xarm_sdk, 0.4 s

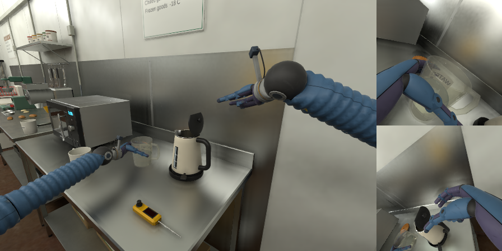R 717 -237 403, 71 60 -36, 60 -79 -14, 60, tips 15 4 143, 24 79 142, 6 79 142, -9 32 70. L 1041 92 83, 25 -93 -29, -97 -26 0, 116, tips 15 41 131, 23 -112 142, 6 -103 142, -10 -104 137. Camera 126 -14 495, 95 -14 -29, -14 -99 1
right.set_servo_cartesian([716.6, -237.3, 403.3, -158.7, -67.2, 17.5])
right.set_gripper_position(440)
right.move_thumb(14.8, 3.9, 143.3)
right.move_index(24.1, 79.0, 142.0)
right.move_middle(6.2, 79.1, 142.4)
right.move_ring(-8.5, 31.7, 70.2)
left.set_servo_cartesian([1041.3, 92.0, 82.6, 179.8, -73.3, -75.0])
left.set_gripper_position(850)
left.move_thumb(14.8, 40.8, 131.2)
left.move_index(22.9, -112.0, 141.8)
left.move_middle(6.0, -103.4, 141.9)
left.move_ring(-10.2, -104.4, 136.8)

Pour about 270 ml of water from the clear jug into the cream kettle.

right.set_servo_cartesian([716.4, -237.2, 403.4, -158.8, -67.3, 17.5])
right.move_thumb(14.8, 3.3, 143.1)
right.move_index(24.1, 79.0, 141.9)
right.move_ring(-8.5, 31.7, 70.3)
left.set_servo_cartesian([1041.0, 91.9, 82.5, 179.6, -73.3, -74.8])
left.set_gripper_position(668)
left.move_thumb(14.9, 12.5, 143.1)
left.move_index(21.8, -93.2, 144.1)
left.move_middle(6.0, -92.7, 142.1)
left.move_ring(-10.4, -99.3, 137.9)
